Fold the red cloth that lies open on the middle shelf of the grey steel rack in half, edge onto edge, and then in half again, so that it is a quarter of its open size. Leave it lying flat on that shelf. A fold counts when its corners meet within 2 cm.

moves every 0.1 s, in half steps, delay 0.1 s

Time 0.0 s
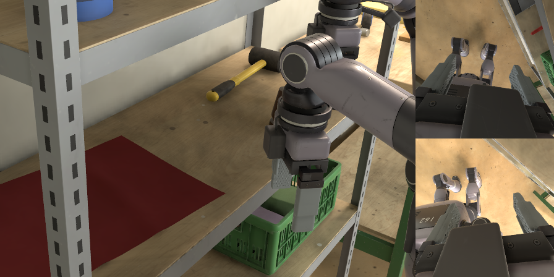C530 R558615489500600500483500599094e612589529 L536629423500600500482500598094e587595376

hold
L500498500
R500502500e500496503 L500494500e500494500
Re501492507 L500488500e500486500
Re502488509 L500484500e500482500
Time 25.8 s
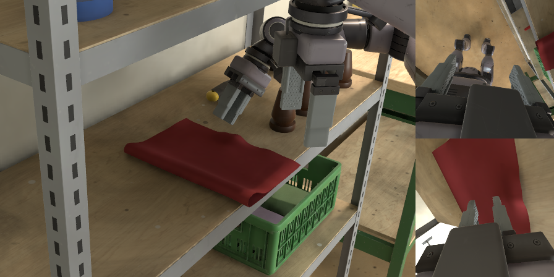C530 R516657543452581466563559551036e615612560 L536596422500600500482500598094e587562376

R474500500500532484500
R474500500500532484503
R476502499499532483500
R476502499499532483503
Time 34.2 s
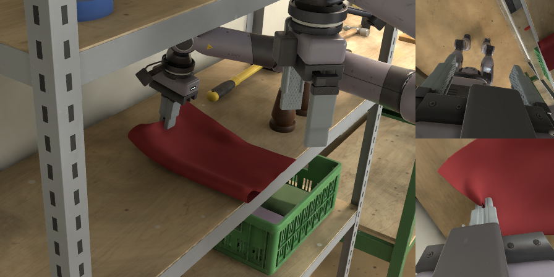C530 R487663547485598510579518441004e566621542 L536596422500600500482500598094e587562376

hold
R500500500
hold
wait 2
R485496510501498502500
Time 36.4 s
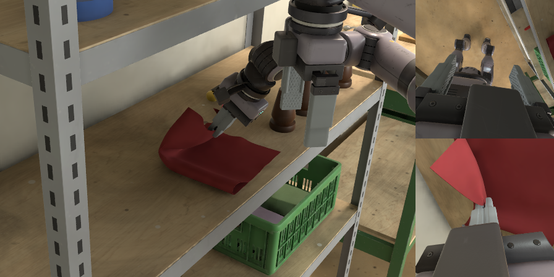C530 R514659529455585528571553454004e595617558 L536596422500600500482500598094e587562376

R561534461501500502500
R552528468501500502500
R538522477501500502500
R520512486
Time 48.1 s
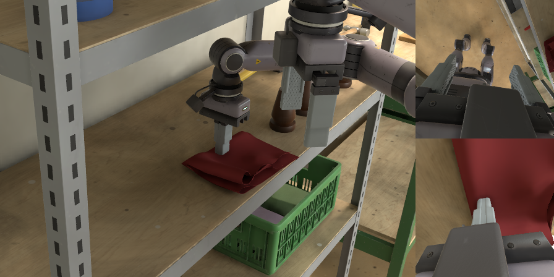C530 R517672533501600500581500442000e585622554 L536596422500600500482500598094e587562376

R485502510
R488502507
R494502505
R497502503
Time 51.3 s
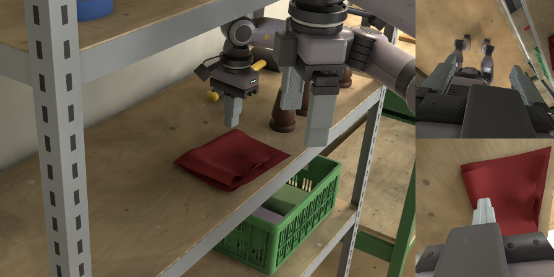C530 R523661545500600499574500433000e592618557 L536596423500600501482500598094e587562376

R519550536
R513544507
R507526496
R503502497
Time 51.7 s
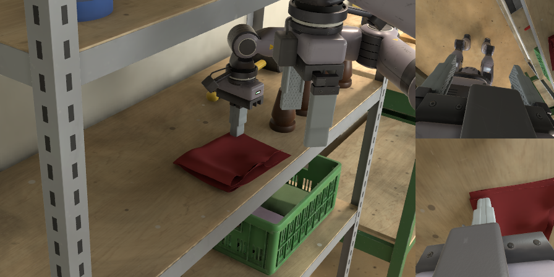C530 R526671552500600500574500433000e598617558 L536596422500600501482500598094e587562376

R505470496
R510442487
R527446467
R544466449
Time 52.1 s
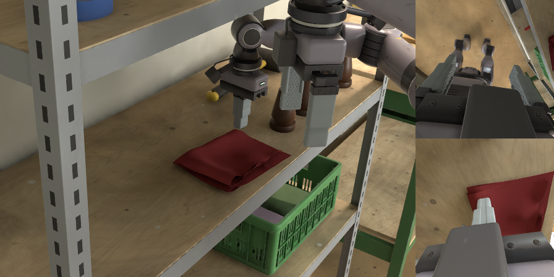C530 R528663549500600500574500433000e599616559 L536596423500600500482500598094e587562376

R550480441
R549486440e527492504
R540490452e517500502
R529494466e511502501
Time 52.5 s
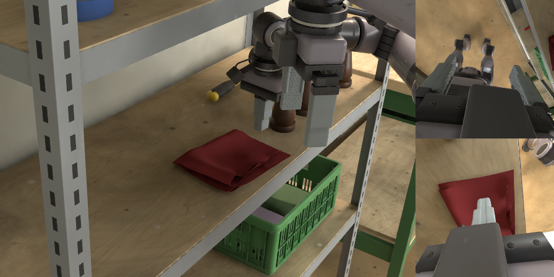C530 R539659537500600500574500433000e606613559 L536596422500600500482500598094e587562376

R516498482e504498499
Re502494499
hold
hold
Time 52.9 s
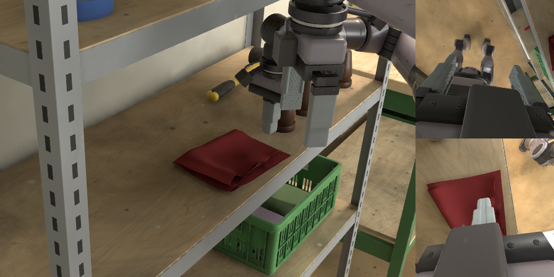C530 R542658533500600500574500433000e608612560 L536596422500600500482500598094e587562376

R510520500
R518540500502500499500
R518550500
R513548497500502500500
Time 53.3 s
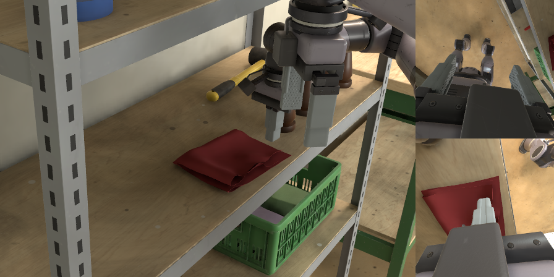C530 R544664533501600500574500433000e610611560 L536596422500600500482500598094e587562376

R512536496
R510522497
R509514498
R506512498
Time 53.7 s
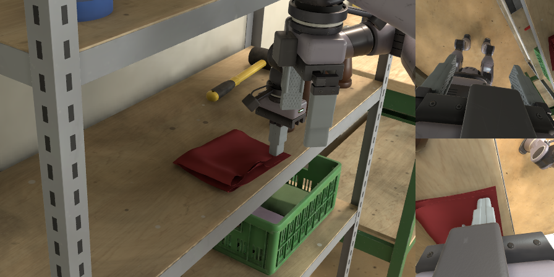C530 R547671532500600500574500432000e613610560 L536596423500600500482500598094e587562376

hold
hold
hold
R502486499
R500468500500498500526
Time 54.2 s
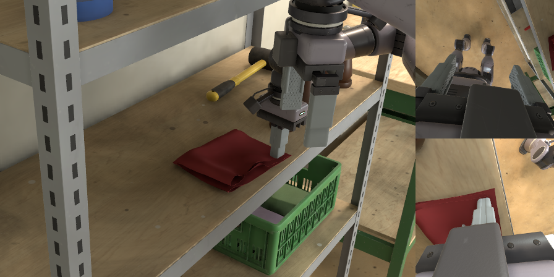C530 R547672532500600500574500432000e613610560 L536596422500600500482500598094e587562376

R486450501
R472440500500500500540
R456444500499500498540
R447452502499500498540
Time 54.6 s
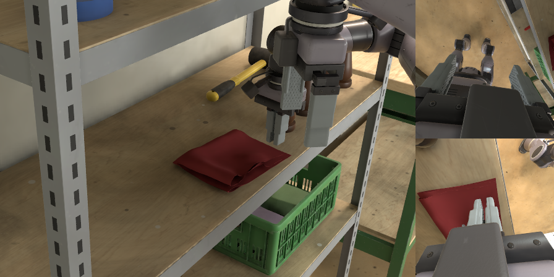C530 R544662532500600500574500433024e611611560 L536596422500600500482500598094e587562376

R452464501500500500540
R466476499501500502530
R483486501
R496496501500500500500
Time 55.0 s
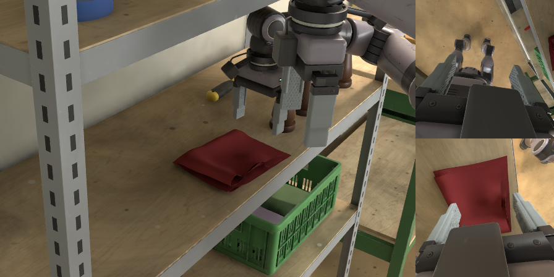C530 R534654532500600500574499433094e599615559 L536596423500600500482500598094e587562376

hold
hold
R510498484
R522496464
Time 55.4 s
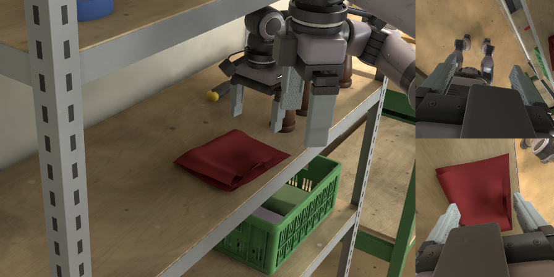C530 R534653532501600500574499433094e599616558 L536596422500600500482500598094e587562376

R535492445
R544490431
R547490425500500500500
R546490424
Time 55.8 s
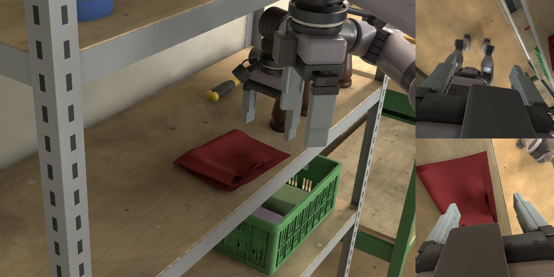C530 R541651521500600500574500433094e599615559 L536596422500600500482500598094e587563376

R548490422500500500500
R547490425
R539492440500500500500
R527494457e474502493
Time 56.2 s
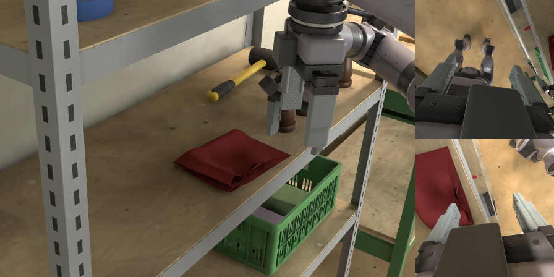C530 R551649504500600500574500433094e594617557 L536596422500600500482500598094e587563376

R514498479
hold
hold
hold
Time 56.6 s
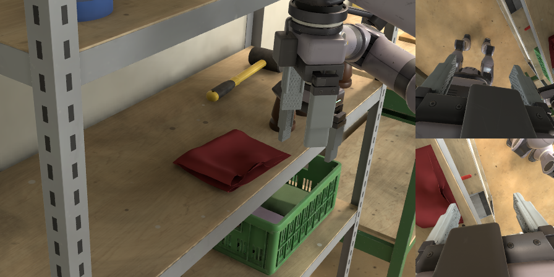C530 R555648498500600500574501433094e591617556 L536596423500600500482500598094e587562376

hold
hold
hold
hold
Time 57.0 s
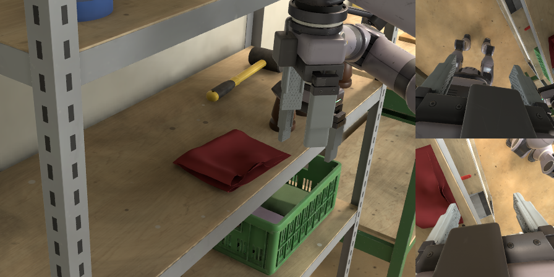C530 R555648498500600500574500433094e591617556 L536596422500600500482500598094e587562376

hold
hold
hold
hold
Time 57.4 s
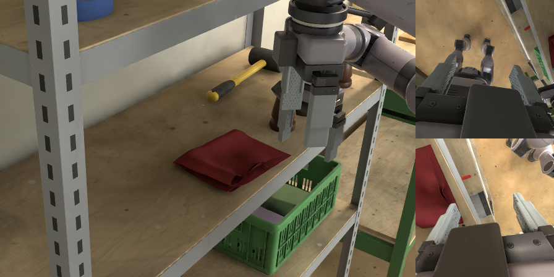C530 R555648498500600500574500433094e591617556 L536596422500600500482500598094e587562376

done
